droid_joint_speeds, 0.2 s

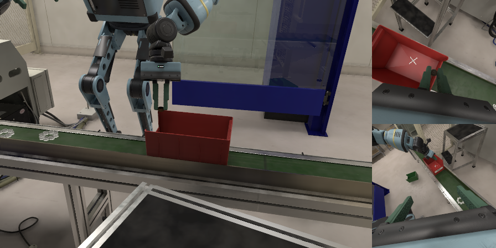R joints 63 40 -29 130 -106 72 -6, 450 -87 826, 23 77 -60, 92 -37 -12, 110. L joints 99 47 -96 78 -129 47 63, 637 366 576, 44 9 -89, 21 -98 0, 15. Torso joints 282. Camera 1401 580 912, -88 -16 -44, -19 98 2

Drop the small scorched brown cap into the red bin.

[-0.02, 0.00, 0.00, 0.00, -0.01, -0.01, -0.01, 0.00, -0.14, -0.05, -0.02, -0.64, 0.31, -0.40, -0.34, 0.99, 0.006]
